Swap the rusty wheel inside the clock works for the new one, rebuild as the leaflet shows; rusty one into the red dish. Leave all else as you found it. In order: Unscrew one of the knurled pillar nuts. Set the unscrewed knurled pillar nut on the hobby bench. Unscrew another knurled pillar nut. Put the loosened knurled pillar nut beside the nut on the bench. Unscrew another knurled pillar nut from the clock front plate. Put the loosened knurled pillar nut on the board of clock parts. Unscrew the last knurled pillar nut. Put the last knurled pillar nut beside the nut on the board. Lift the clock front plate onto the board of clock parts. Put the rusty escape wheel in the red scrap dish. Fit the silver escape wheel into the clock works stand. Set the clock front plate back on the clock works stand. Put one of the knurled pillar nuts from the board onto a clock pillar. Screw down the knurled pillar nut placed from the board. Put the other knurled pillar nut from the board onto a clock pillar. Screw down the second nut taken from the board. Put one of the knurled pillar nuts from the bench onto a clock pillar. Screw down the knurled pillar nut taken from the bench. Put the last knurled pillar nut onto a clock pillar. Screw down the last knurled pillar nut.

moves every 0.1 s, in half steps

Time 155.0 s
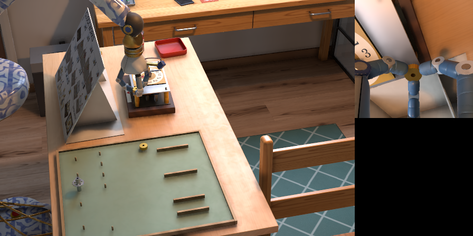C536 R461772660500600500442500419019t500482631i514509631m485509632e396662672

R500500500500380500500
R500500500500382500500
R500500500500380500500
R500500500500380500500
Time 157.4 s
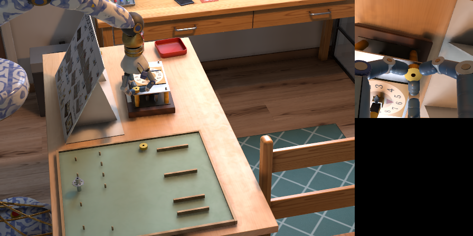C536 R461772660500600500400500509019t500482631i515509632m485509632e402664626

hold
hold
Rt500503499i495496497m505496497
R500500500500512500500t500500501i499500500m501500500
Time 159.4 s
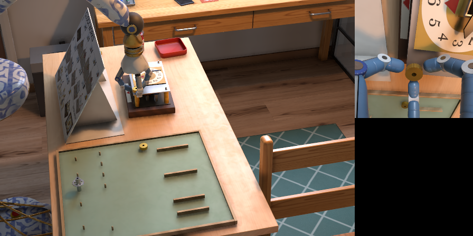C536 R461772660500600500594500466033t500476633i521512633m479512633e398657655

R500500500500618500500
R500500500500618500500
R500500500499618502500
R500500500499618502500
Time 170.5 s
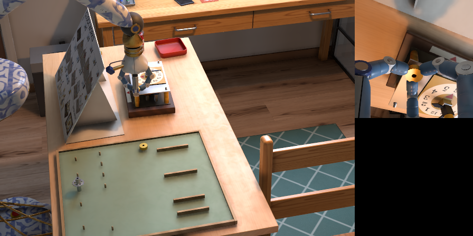C536 R461772660500600500482500598018t500483632i514510632m484506632e401659638

R497500500502382501500
R497498500502382501500
R497498500500380500500
R497500500500380500500
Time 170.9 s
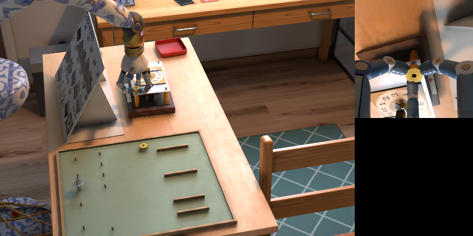C536 R461772660500600500412500548018t500483632i515509632m485506631e402662630

R497500500500388500500
R497498500500432500500t500507496i490492493m512499495
R497496500
R498496499
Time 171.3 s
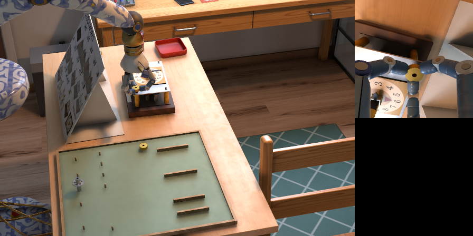C536 R461771661500600500400500508018t500483632i516508633m486507632e402663626

R498498499500500500500t500506496m510499495
Rt500507496i488493491m510498494
Rm510497494
R498494499500502500500t500506496
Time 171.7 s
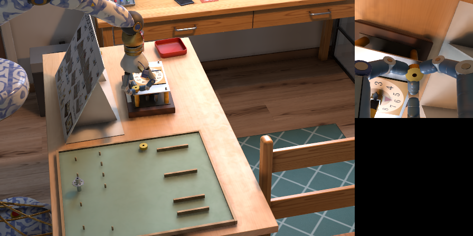C536 R461771660500600500400500508018t500483631i516508633m486507632e402663626

R500476497500512500500i489493492m509498495
R506458490500528500500
R524466460500562500500t500503499i492495495m505500498
R541486427500596500500i492495494m506500497
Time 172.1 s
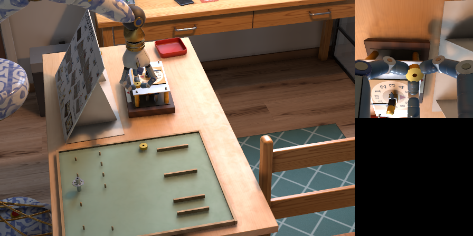C536 R464765654500600500409500541019t500483632i516509633m486508632e400660626

R542502407502614501500t500504498i491495493
R532512404500614500500i490494493m508498496
R517520402498614499500t500505497i489494493
R506526403498614499500
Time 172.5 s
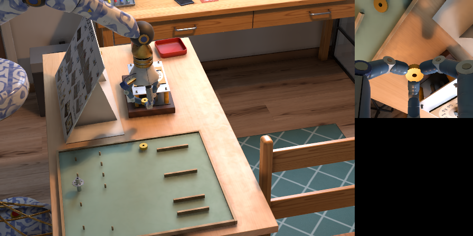C536 R470768633500600500472500596019t500483632i516509632m486508632e401663623

R494530405500614500500i490495493
R481532411500614500500
R466534413498614499500
R458536417497614500500
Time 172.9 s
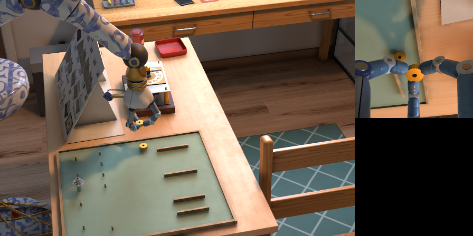C536 R465776614500600500555500584019t500483632i516509632m485508632e401664620

R451542425500614500500
R452548433500614500500
R460552451499604502500
R472554468499590502500
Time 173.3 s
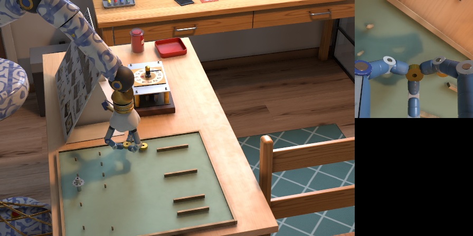C536 R456786601500600500598500517019t500483632i516509632m485508632e401665618

R486544486500554500500
R495528496
Rt500504498i491496495m506498497
R502502501t500503499i492496496m505499498
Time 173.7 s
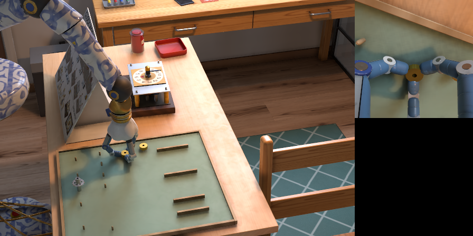C536 R455792599500600500600500502019t500483632i515509632m485508632e403669618

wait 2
Rt500502499i494497497m504500498
Rt500501499i498499499m501500499
Rt500499500i501500500m499500500
Rt500499500i501501500m499501500
Rt500498500i501501500m499501500
Rt500497500i502501500m498502500
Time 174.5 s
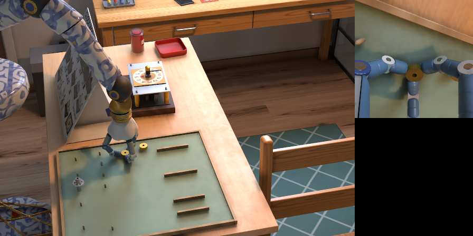C536 R455792600500600500600500503023t500481632i517510633m483508632e403669618

Rt500494500i505503500m494504500
Rt500491500i508504500m492506500
hold
hold
